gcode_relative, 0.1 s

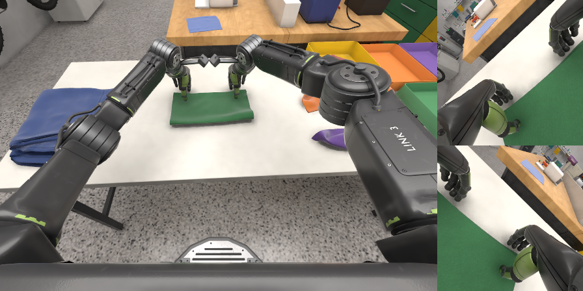R 694 -62 30, -8 -2 -100, 98 16 -9, 46, tips 15 16 124, 21 77 125, 4 77 125, -13 78 122, -28 79 110. L 680 126 30, -9 0 -100, -100 3 9, 46, tips 15 -16 124, 21 -77 125, 4 -77 125, -12 -78 121, -27 -80 109. Base. Head 0 55. Camera 97 0 507, 57 0 -82, 0 -100 0

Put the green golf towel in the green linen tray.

T1 G91 G1 X-0.2 Y-0.2 Z-1.5
T2 G91 G1 X0.2 Y0.0 Z-1.7 A0.0 B0.0 C0.0 S45.9
